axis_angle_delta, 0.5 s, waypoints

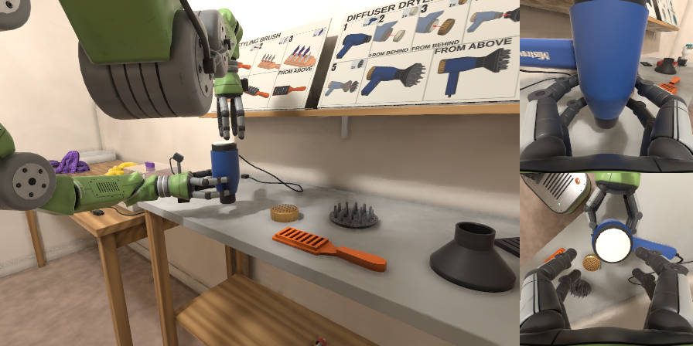R 530 121 231, 0 -1 -100, 61 79 0, 83, tips 19 -50 147, 18 49 147, -18 49 147, -18 -50 147. L 520 145 93, 70 -71 0, -71 -70 0, 68, tips 19 43 146, 18 -42 146, -18 -33 146, -18 35 146. Base. Camera -17 -416 293, 76 61 -22, 62 -78 -4

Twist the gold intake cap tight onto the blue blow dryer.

right position: 3.1 -7.1 -1.3; rotation: 0.00 0.01 1.00 33.9; gripper: 8.4; thumb: 0.0 0.0 0.0; index: 0.0 0.1 0.0; middle: 0.0 0.0 0.0; ring: 0.0 0.0 0.0
left position: 0.0 0.0 0.0; rotation: 0.72 -0.68 0.15 0.2; gripper: 5.4; thumb: 0.0 -2.8 -0.6; index: 0.1 4.2 -1.3; middle: 0.1 4.0 -1.5; ring: 0.1 -4.1 -1.6
base: 0.0 0.0 0.0
